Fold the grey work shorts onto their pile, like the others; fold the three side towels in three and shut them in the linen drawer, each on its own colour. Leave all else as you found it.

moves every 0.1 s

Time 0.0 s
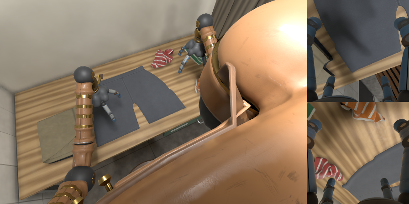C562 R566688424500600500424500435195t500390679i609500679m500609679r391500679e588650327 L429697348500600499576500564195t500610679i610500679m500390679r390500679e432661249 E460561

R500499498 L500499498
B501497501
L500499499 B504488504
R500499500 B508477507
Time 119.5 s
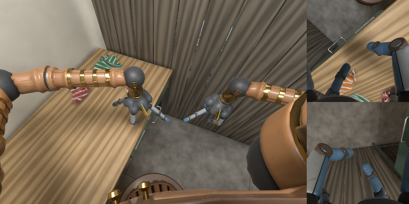C557 R577689347485599506470489595036t500472677i642500662m500527677r357500661e664586279 L482674342500600501467501406063t500541679i646500657m500459679r354500658e381589317 E485557

R478525516509488507500t500507497i501500499m500490496r501500500e493525505 L460493507500503500500
R476524512510488506500t500501500i503500497m500499500r499500499 L461495507500502500500
R474523510510488506500t500497502i503500497m500504502r498500498 L463496506500502501500
R474523509511488506500i505500496 L465497504500503501500e479491484
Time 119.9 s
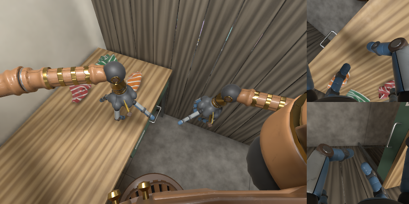C557 R567700354474595515455474585033t500472678i641500662m500526677r355500659e661596281 L465671345500600501463501407063t500541679i646500657m500459679r354500658e368585308 E485557

R474523510511488506500m500504502 L466498503e479490483
R473522511510489507500 L467498503500502500500e480492483
R471523511510489507500i504500496 L468498504500503500500e482493483
R471523511511488506500 L468497505500503500500
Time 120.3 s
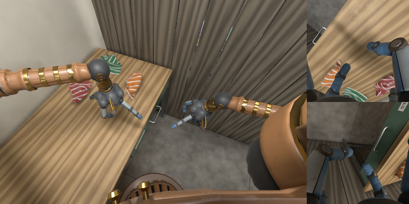C557 R555711359461589523444457571039t500470679i644500660m500529679r354500657e657606284 L450671347500600501459501409063t500541679i646500657m500459679r354500658e359581300 E485557

R470523511511488506500 L470497504500502501500
R469525512510489506500i504500496 L472498503500502501500
R470525513510489506500e482525515 L475497502500502500500
R471525514511488506500e482521520 L477498502500502500500
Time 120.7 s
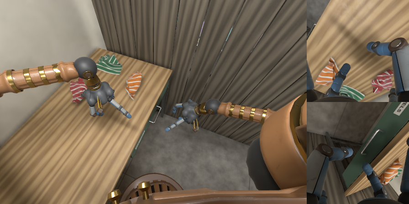C557 R541723365449581527437443552039t500470679i643500661m500529679r354500657e650616290 L438670349500600501455501410063t500541679i646500657m500459679r354500658e353579293 E485557

R469524514511488506500e480513532 L478499502500503500500
R468523515510489506500 L479500502500503500500
R472518512508492505500 L484500501e495495494
R480512507505494503500 L489500500500501500500
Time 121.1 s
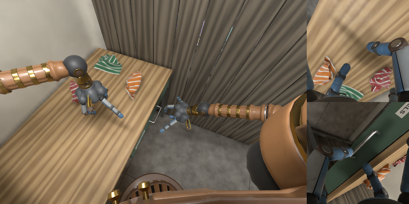C557 R528732372437572529435431532039t500470679i643500661m500529679r354500657e641618305 L429670351500600500452500412063t500541679i646500657m500459679r354500658e349577288 E485557

R490505502503497502500 L494499499
hold
R499499498
R499499499
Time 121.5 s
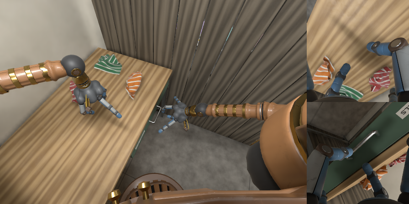C557 R525733373435571529436429529039t500470679i643500661m500529679r354500657e639618309 L428670351500600500451500413063t500541679i646500657m500459679r354500658e348577287 E485557

hold
hold
hold
L499500499
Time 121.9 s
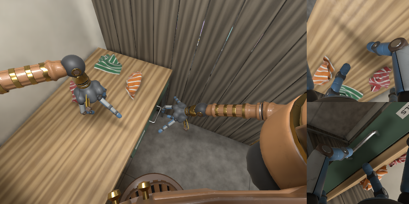C557 R525734373435571529436429529039t500470679i643500661m500529679r354500657e639618309 L428670351500600500451500413063t500541679i646500657m500459679r354500658e348577287 E485557

hold
hold
R497503499t500503500i503500497m500497500 L500499499
R493507500t500506500m500495500
R490511502m500495500
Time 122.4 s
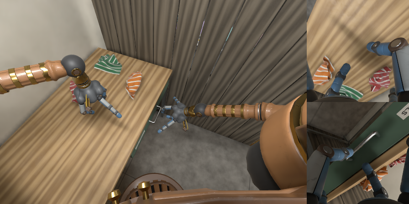C557 R524735373435571529436429529034t500473679i642500661m500527679r354500657e638620309 L428670351500600500452500413063t500541679i646500657m500459679r354500658e348577287 E485557

R488513503t500503498m500496498
R487514503500500499500t500508496i501500499m500488494r505500504
R488513503t500503499i504500496m500497499r500500501
R490510502t500506498i502500498m500493497r504500503
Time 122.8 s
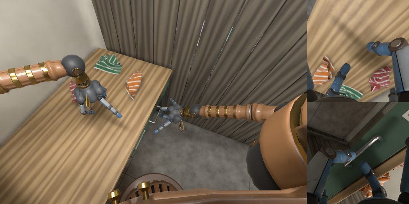C557 R519742375436571528435430529018t500481676i641500662m500518675r356500659e632625312 L428670351500600500452500413063t500541679i646500657m500459679r354500658e348577287 E485557

R493507502t500508496i499500501m500488494r507500505
Rt500496502i505500496m500505503r497500498
R499500499i505500496m500509505r495500496
Ri505500496
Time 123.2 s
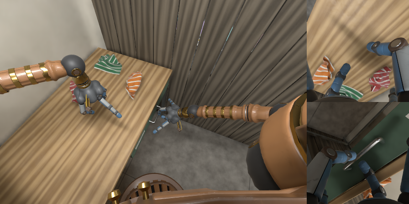C557 R517744376436571529435430529020t500479678i642500661m500519677r355500659e630627312 L428670351500600500452500413063t500541679i646500657m500459679r354500658e348577287 E485557

Ri504500497
hold
R498501500
R497502502500499500500
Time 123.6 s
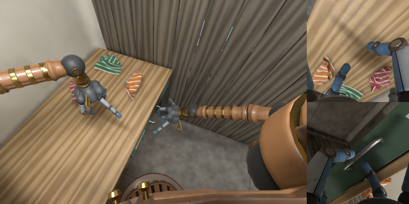C557 R516744376436571529435430529026t500477679i645500658m500523679r354500657e629628312 L428670351500600500452500413063t500541679i646500657m500459679r354500658e348577287 E485557

R496503502
R496503502
R496503501
R497502501
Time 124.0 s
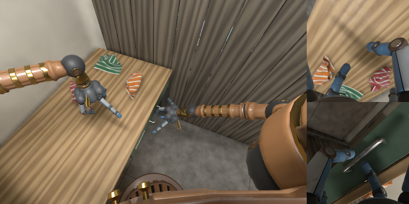C557 R515746377436571528435430528026t500477679i646500657m500523679r354500657e627627315 L428670351500600500452500413063t500541679i646500657m500459679r354500658e348577287 E485557

R496502501
R496502502
R497502502
R497502501
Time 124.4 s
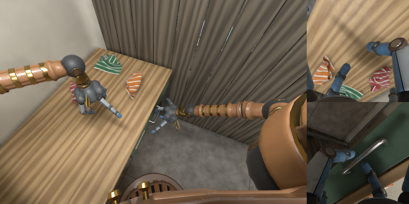C557 R513747378436571528435430528026t500477679i646500657m500523679r354500657e625628317 L428670351500600500452500413063t500541679i646500657m500459679r354500658e348577287 E485557

R497502500
hold
hold
hold
Rt500505500m500496500
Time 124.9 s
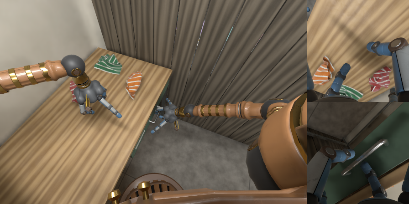C557 R513748379436571528435430528026t500477679i646500657m500523679r354500657e624629318 L428670351500600500452500413063t500541679i646500657m500459679r354500658e348577287 E485557

hold
Rt500505500m500495500
Rt500505500m500495500
Rt500505500m500495500
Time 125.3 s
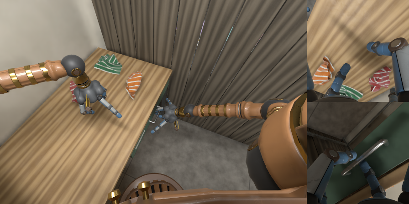C557 R513748379436571528435430528015t500483679i646500657m500518679r354500657e624629317 L428670351500600500452500413063t500541679i646500657m500459679r354500658e348577287 E485557

Rt500505500m500499500
Rt500505500
Rt500505500
Rt500503500
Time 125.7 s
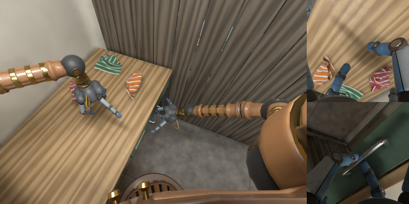C557 R513748379436571528435430528009t500489679i646500657m500518680r354500657e624629317 L428670351500600500452500413063t500541679i646500657m500459679r354500658e348577287 E485557

Rt500507495i497500502m500486492r502500502
Rt500516489i493500506m500472483r506500505
Rt500523483i492500506m500463474r508500506
Ri492500506m500465475r508500506
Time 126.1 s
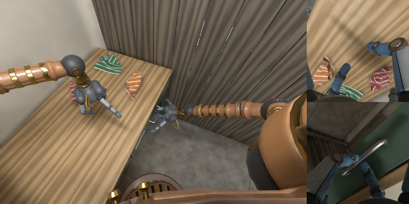C557 R513748379436571528435430528005t500491678i640500662m500516678r359500662e624629317 L428670351500600500452500413063t500541679i646500657m500459679r354500658e349577287 E485557

Ri492500506r508500506
Ri492500505m500466476r508500505
Ri492500505r508500505
Ri492500505r508500505
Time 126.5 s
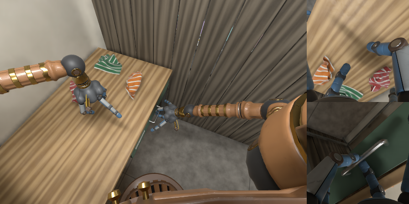C557 R513748379436571528435430528005t500491678i630500669m500516678r369500668e624629317 L428670351500600500452500413063t500541679i646500657m500459679r354500658e348577287 E485557

Ri492500505m500466475r507500504
R502499498i492500504r507500504
R505499497i492500504r507500504
R508499495i493500504r506500503
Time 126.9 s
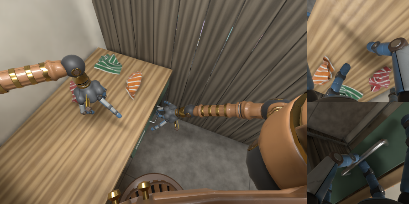C557 R513748378435571528435430528005t500491678i620500674m500516678r378500673e625628317 L428670351500600500452500413063t500541679i646500657m500459679r354500658e349577287 E485557

R511499494r506500503
R514499493
R518499491
R522499489
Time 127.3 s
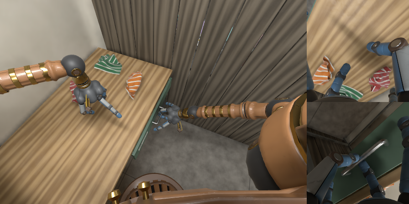C557 R519748376436571528435430528005t500491678i616500677m500516678r383500676e628625316 L428670351500600500452500413063t500541679i646500657m500459679r354500658e349577287 E485557

R524499488
R525499487
R526499487
R527499487500500500500
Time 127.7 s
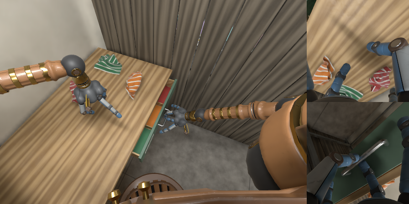C557 R530748371436571529435430528005t500491678i616500677m500516678r383500676e634620315 L428670351500600500452500413063t500541679i646500657m500459679r354500658e348577287 E485557

R527499487
R527499488496505502500
R527498490493510504500
R526497491492511505500
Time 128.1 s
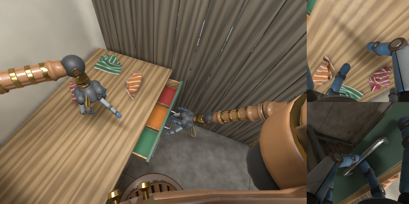C557 R541748366436571530440429537005t500491678i616500677m502516678r383500676e640615311 L428670351500600500452500413063t500541679i646500657m500459679r354500658e348577287 E485557

R526497490494507504500
R527497488501498500500
R530499484509488495500
R530500483510487494500
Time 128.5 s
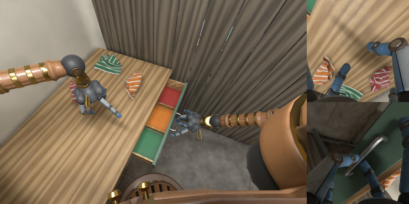C557 R550748362435570530440429537005t500491678i616500677m501515678r384500676e645615302 L428670351500600500452500413063t500541679i646500657m500459679r354500658e348577287 E485557

R528500484
R523500487
R514500491
R505500495
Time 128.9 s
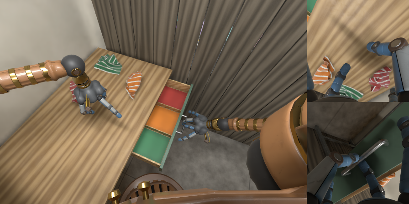C557 R560748358435571529435429528005t500491678i616500677m499515678r384500676e649615293 L428670351500600500452500413063t500541679i646500657m500459679r354500658e348577287 E485557

hold
hold
hold
R500500497
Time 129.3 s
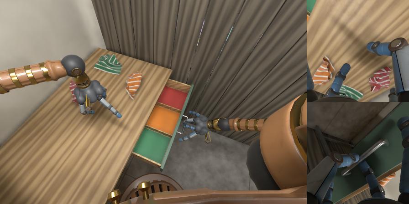C557 R561748358435571529435429528005t500491678i616500677m500515678r384500676e650615293 L428670351500600500452500413063t500541679i646500657m500459679r354500658e348577287 E485557

R502500496
R504500496
R505500495
R505500495
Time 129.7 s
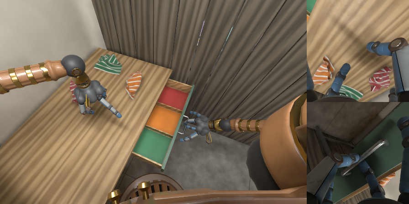C557 R562748357435571529435429528005t500491678i616500677m499516678r384500676e650615291 L428670351500600500452500413063t500541679i646500657m500459679r354500658e348577287 E485557

R505500495
R505500495
R505500495
R505500495
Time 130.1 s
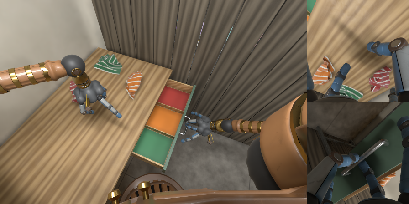C557 R565748356435571529435429528005t500491678i616500677m499516678r384500676e651615289 L428670351500600500452500413063t500541679i646500657m500459679r354500658e348577287 E485557

R505500495
R505500495
R505500495
R505500495
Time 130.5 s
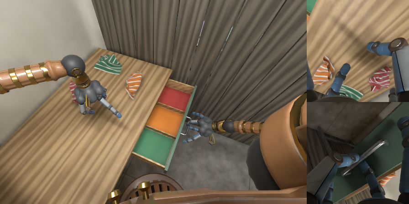C557 R567748355435570529435429528005t500491678i616500677m499516678r384500676e652614287 L428670351500600500452500413063t500541679i646500657m500459679r354500658e348577287 E485557

R505500495
R505500495
R505500495
R505500495
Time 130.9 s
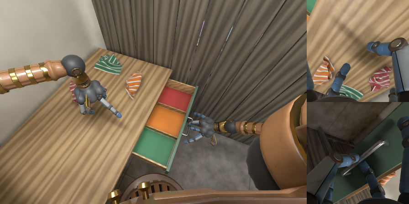C557 R569748354435570529435429528005t500491678i616500677m499516678r384500676e652614285 L428670351500600500452500413063t500541679i646500657m500459679r354500658e348577287 E485557

R505500495
R505500495
R505500495
R505500495
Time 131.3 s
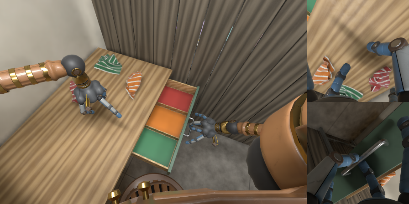C557 R572748353435571529435429528005t500491678i616500677m499516678r384500676e653614283 L428670351500600500452500413063t500541679i646500657m500459679r354500658e348577287 E485557

R504500495
R504500495
R505500495
R505500495
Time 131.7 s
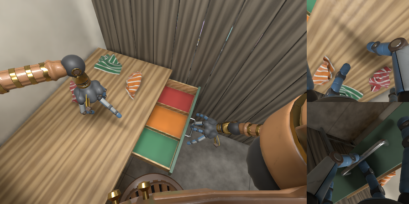C557 R574748352435571529435429528005t500491678i616500677m499516678r384500676e654614281 L428670351500600500452500413063t500541679i646500657m500459679r354500658e348577287 E485557

R505500495
R505500495
R505500495
R505500495
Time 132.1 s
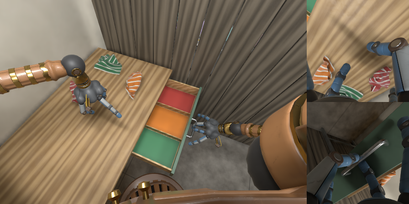C557 R576748351435571529435429528005t500491678i616500677m499516678r384500676e654614280 L428670351500600500452500413063t500541679i646500657m500459679r354500658e348577287 E485557

R504500495
R504500495
R505500495
R505500495
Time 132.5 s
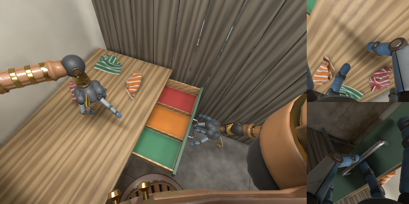C557 R578748350435571529435429528005t500491678i616500677m499516678r384500676e655613278 L428670351500600500452500413063t500541679i646500657m500459679r354500658e348577287 E485557

R505500495
R505500495
R505500495
R505500495
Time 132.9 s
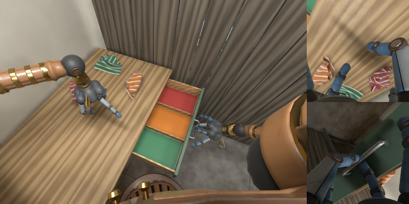C557 R581748349435571529435429528005t500491678i616500677m499516678r384500676e655613277 L428670351500600500452500413063t500541679i646500657m500459679r354500658e348577287 E485557

R505500495
R505500495
R505500495
R505500495
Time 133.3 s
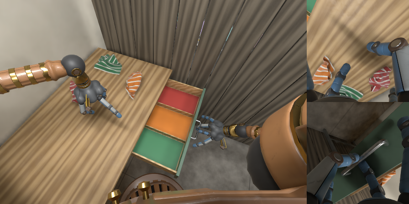C557 R583748348435571529435429528005t500491678i616500677m499516678r384500676e656613275 L428670351500600500452500413063t500541679i646500657m500459679r354500658e348577287 E485557

R504500495
R504500495
R504500495
R505500495
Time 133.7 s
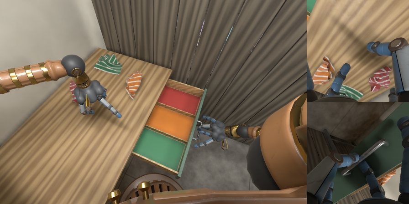C557 R585748347435571529435429528005t500491678i616500677m499516678r384500676e656612273 L428670351500600500452500413063t500541679i646500657m500459679r354500658e348577287 E485557

R505500495
R505500495
R504500495
R505500495
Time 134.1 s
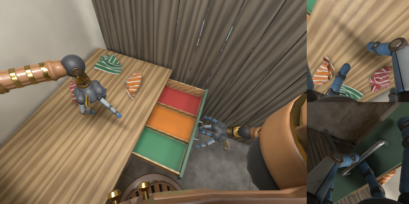C557 R587748346435571529435429528005t500491678i616500677m499516678r384500676e657612272 L428670351500600500452500413063t500541679i646500657m500459679r354500658e348577287 E485557

R505500495
R505500495
R505500495
R505500495
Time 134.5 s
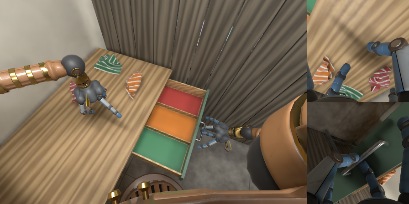C557 R590748345435571529435429528005t500491678i616500677m499516678r384500676e657612271 L428670351500600500452500413063t500541679i646500657m500459679r354500658e348577287 E485557

R505500495
R505500495
R505499495
R504499495
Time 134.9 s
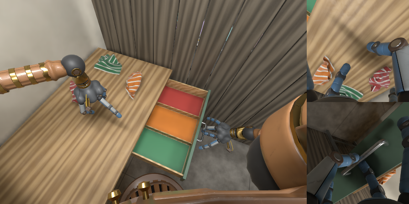C557 R592748344435571529435429528005t500491678i616500677m499515678r384500676e657611269 L428670351500600500452500413063t500541679i646500657m500459679r354500658e348577287 E485557

R504500495
R505500494
R505499494500499500500
R505499495
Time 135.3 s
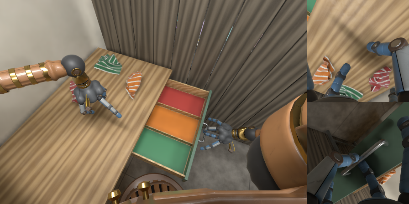C557 R594748343435570529435429528005t500491678i616500677m499515678r384500676e657611268 L428670351500600500452500413063t500541679i646500657m500459679r354500658e348577287 E485557

R504500495
R505500495
R505499495
R505499495
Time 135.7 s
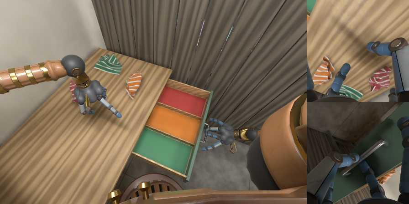C557 R596748342435570529435429528005t500491678i616500677m499515678r384500676e658611267 L428670351500600500452500413063t500541679i646500657m500459679r354500658e348577287 E485557

R505500495
R505500495
R505499495
R505499495
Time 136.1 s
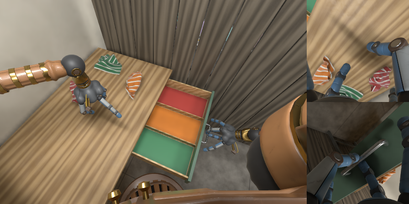C557 R599748341435570529435429528005t500491678i616500677m499515678r384500676e658611266 L428670351500600500452500413063t500541679i646500657m500459679r354500658e348577287 E485557

R505500495
R505499495
R506499495
R508500494
